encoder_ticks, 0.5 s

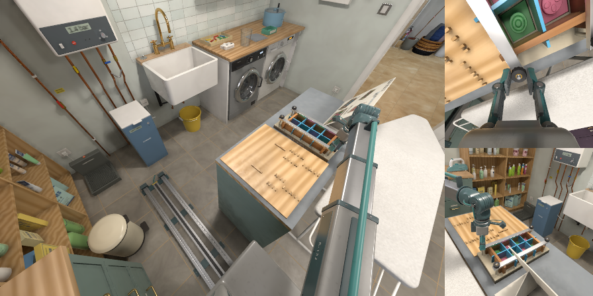R joints -15 94 159 159 0 -94 132, 800 204 943, 0 0 -100, 89 -45 0, 28. Torso joints 630. Base. Camera 6 225 1613, 42 45 -79, 73 -68 0
1875,3114,159,159,2048,983,3547,28,630,0,0,2048

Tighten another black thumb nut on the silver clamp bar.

1875,3114,159,159,2048,982,3559,42,630,0,0,2048
